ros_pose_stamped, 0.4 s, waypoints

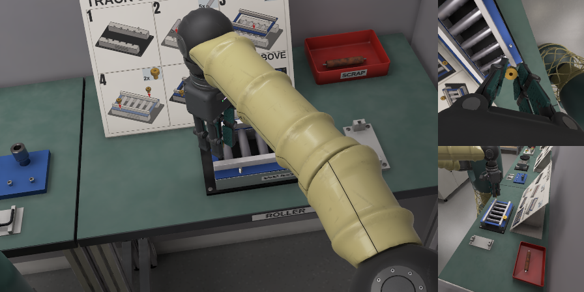R 598 10 971, 0 0 -100, -97 -23 0, 22. Camera 219 -543 1700, 38 55 -74, 77 -63 -7
pose: {position: {x: 0.5978, y: 0.0101, z: 0.9707}, orientation: {x: 0.784, y: -0.621, z: -0.001, w: 0.001}}
gripper: {position: 0.0222}

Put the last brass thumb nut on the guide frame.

pose: {position: {x: 0.6122, y: -0.0196, z: 0.9687}, orientation: {x: 0.859, y: -0.511, z: 0.000, w: 0.001}}
gripper: {position: 0.0132}
